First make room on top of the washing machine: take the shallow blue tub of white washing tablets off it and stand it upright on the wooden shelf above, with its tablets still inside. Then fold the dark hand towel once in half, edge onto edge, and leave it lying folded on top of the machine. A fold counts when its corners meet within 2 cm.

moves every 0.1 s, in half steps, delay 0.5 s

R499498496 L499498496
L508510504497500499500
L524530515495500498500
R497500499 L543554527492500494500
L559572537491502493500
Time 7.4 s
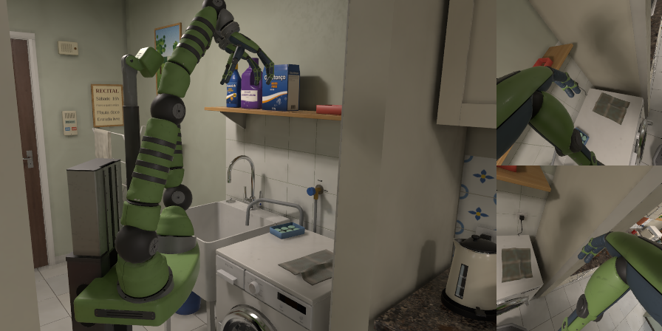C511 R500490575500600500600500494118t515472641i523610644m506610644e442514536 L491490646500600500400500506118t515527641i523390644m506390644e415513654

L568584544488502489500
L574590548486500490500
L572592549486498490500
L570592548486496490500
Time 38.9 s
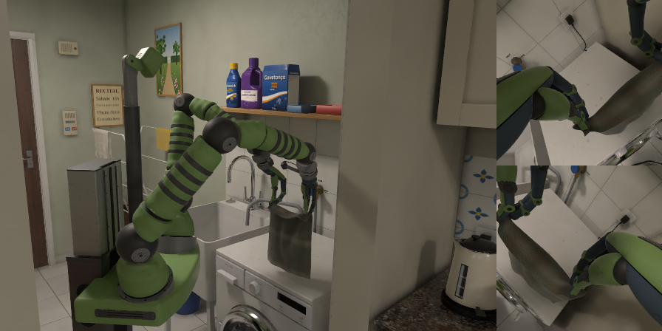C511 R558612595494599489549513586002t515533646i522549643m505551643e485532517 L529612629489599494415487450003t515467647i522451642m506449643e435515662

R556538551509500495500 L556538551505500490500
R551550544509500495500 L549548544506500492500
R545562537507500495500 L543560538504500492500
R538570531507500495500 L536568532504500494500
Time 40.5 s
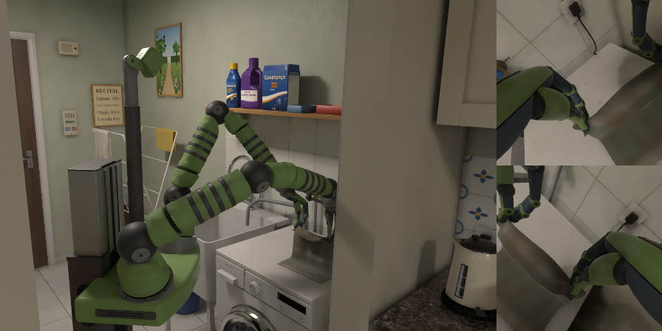C511 R587644620500600500549500587002t515533646i522549643m505551644e507564537 L557644654500600500414499449003t515467647i522451642m506449643e467522660

hold
hold
hold
hold
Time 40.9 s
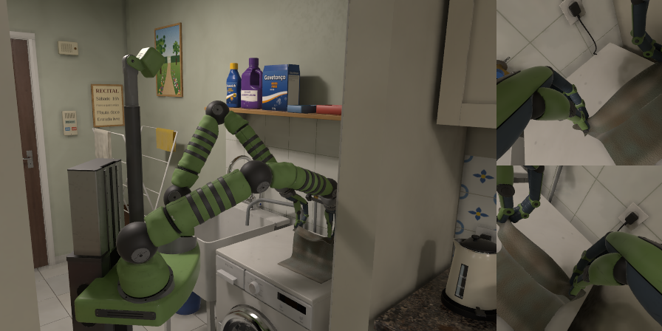C511 R587644620500600500549500587002t515533646i522549643m505551644e507564537 L557644654500600500414500449003t515467647i522451642m506449643e467522660

R509518507500498500500 L506518506500498500500
R520542514 L515540512500496500500
R516566509498496501500 L511564507498496501500
R502574495496496501500 L496574495497498503500
R479572477494498502500 L474572479496498506500
R466568463493500505500 L459566468496498508500
R458562458491500505500 L453562461496500508500
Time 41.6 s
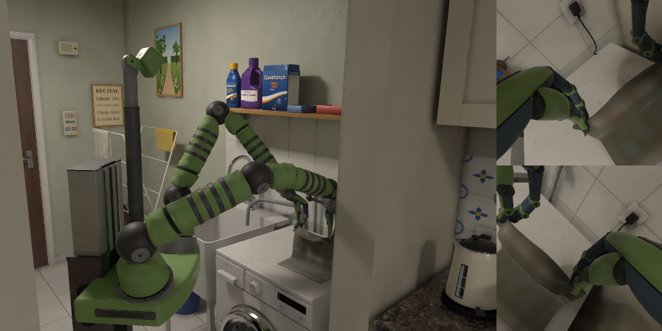C511 R588647622500600500549500587002t515533646i522549643m505551644e508568539 L559647655499600500414499448003t515467647i522451642m506449643e470523660

R455562456491500505500 L452562460496500508500
R457562456491500505500 L453562461494500508500
R460558459493500505500 L456558465494500508500e537528504
R475546471494500502500 L471548476
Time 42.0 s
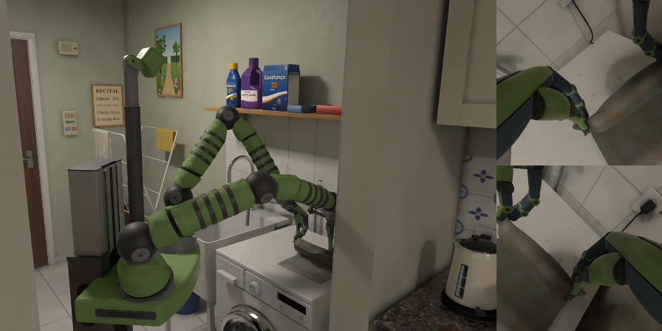C511 R587661619498600496547504588002t515533646i522549643m505551644e510572538 L556661653496600497415495447003t515467647i522451642m506449643e479528659

R490536489496500501500 L487536492
R505526502 L502526506
R509520507 L508520512
R508510506
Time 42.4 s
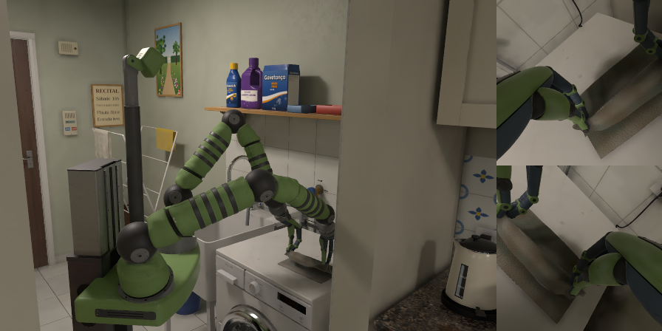C511 R579673611495599491547510588002t515533646i522549643m505551643e510570535 L547673645491599494416489448003t515467647i522451642m506449643e486532658

L501502504500500500500t501487499i499507498
hold
L498498501
Lm500504498
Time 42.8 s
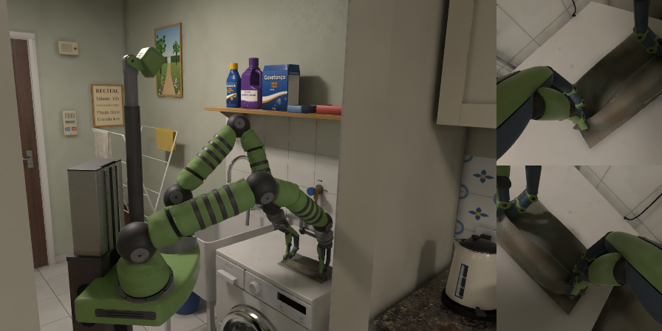C511 R578679611494599489547512587002t515533646i522549643m505551643e511574536 L546679645490599493416488448002t515467647i522450642m506449643e490536659

hold
Rt501512499i499495498m500497498 Lt501489499i499505498m500503499
Rt500500501i500504500m501504500 Lt500501500i500496499m500495500
Rt500487501i501514501m501513500 Lt500513500i500487500m500488500
Rt500482500i501516501m500514500 Lt500518500i500484501m500486501
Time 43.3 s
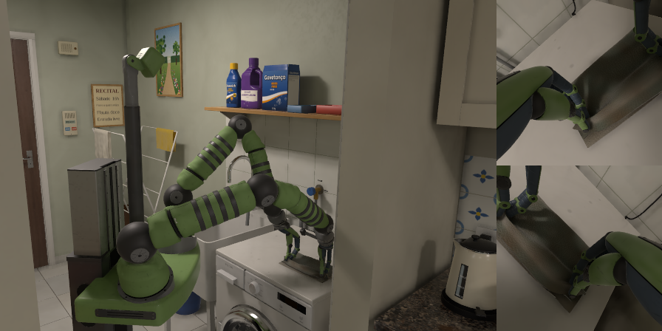C511 R579680611494599489547512587002t515533646i522549643m505551643e512575537 L547680645490599493416488448002t515467647i523451643m507449643e491537660

Rt500483499i500515500m500511500 Lt500517500i500487502
Rt500492499i500507500 Lt500508500i500494501
Ri500502500
hold
R499490498t500493499i500505500m500506500 L499488498t500505500i500495500m500494500
R499474498t500488499i500511500m500511500 L499474498t500511499i500489500m500488500
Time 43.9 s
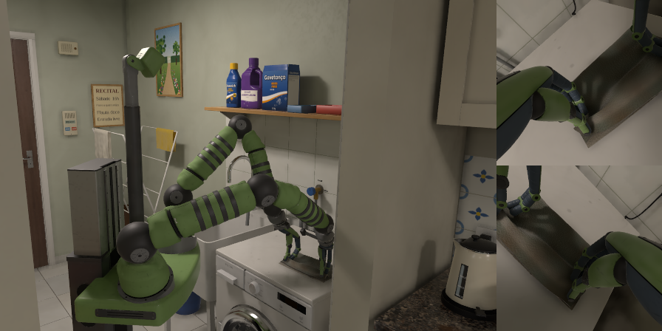C511 R579680611494599489547512587032t515517647i523565644m506565643e512575537 L547680646490599493416488448032t515482647i523435644m507435644e491537660

R497454499t500488499m500511500 L499454498t500511499i500489500
R496438499 L497440499t500508499
R495430498i500502500 L495430498
R494424494 L492426494
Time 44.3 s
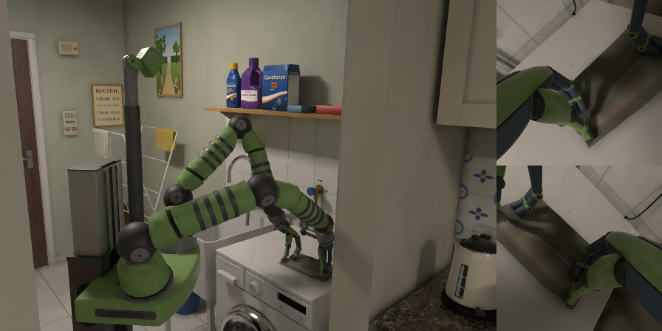C511 R579679611494599489547512587040t515514646i523569644m506569643e512575537 L547679646490599493416488448041t515487647i523431644m507431644e491537660

R487418488t500499500 L487416488
R479404482 L479404482
R471394476 L472396476
R470392474 L470394474
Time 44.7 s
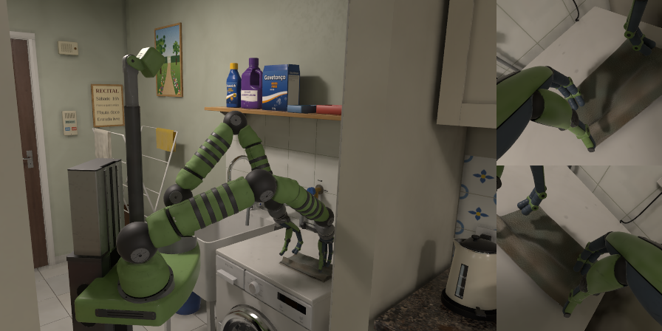C511 R579668611494599489547512587059t515504645i523578644m506578644e510569536 L547668646490599493416488448060t515497646i523422644m507422644e483530658

R472404476 L472404476
R478424480 L478422480
R484450484 L485450486
R491474493 L491476493
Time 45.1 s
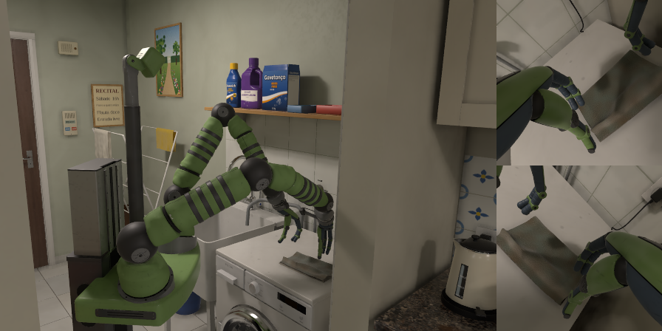C511 R575650608495599489547512587060t515503645i523578644m506578644e505557531 L543650643490599493416488448060t515497646i523422644m507422644e468522658

hold
L497498499
hold
hold
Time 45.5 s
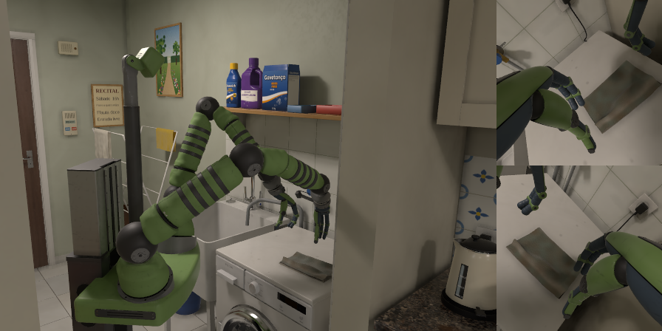C511 R572638605494599489547512587060t515503645i523578644m506578644e499548527 L540638640490599493416488448060t515497646i523422644m507422644e455517660

hold
R499498496
hold
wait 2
R497498499
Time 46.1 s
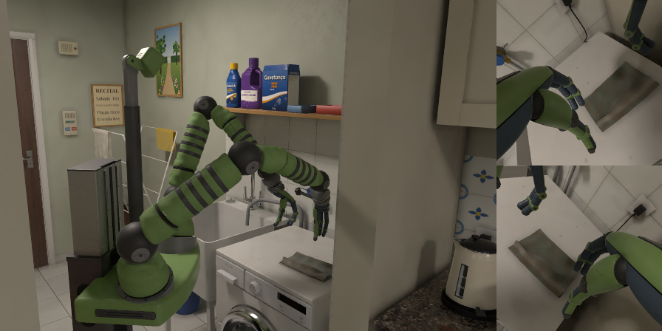C511 R572637605494599489547512587060t515503645i523578644m506578644e499547526 L540637639490599493416488448060t515497646i523422644m507422644e454517660

hold
hold
hold
hold
hold
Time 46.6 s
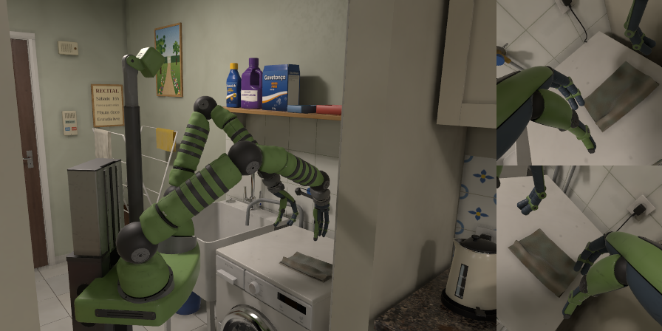C511 R572637604494599489547512587060t515503645i523578644m506578644e499548526 L540637639490599493416488448060t515497646i523422644m507422644e454517660

hold
hold
hold
hold
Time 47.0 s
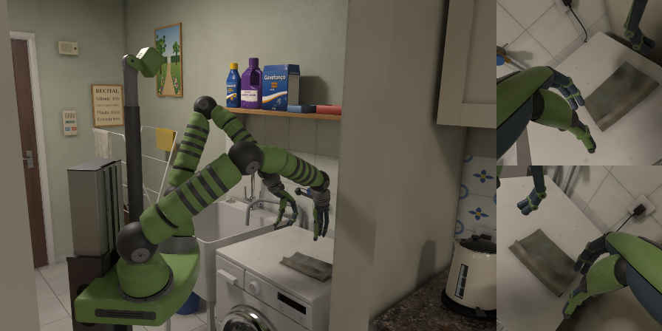C511 R572637604494599489547512587060t515503645i523578644m506578644e499548526 L540637639490599493416488448060t515497646i523422644m507422644e454517660

hold
hold
hold
hold
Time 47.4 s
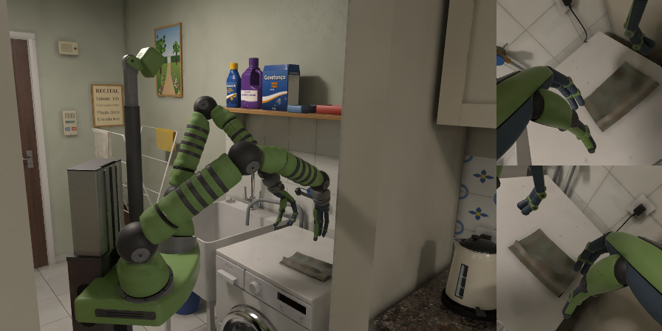C511 R572637604494599489547512587060t515503645i523578644m506578644e499548526 L540637639490599493416488448060t515497646i523422644m507422644e454517660

done
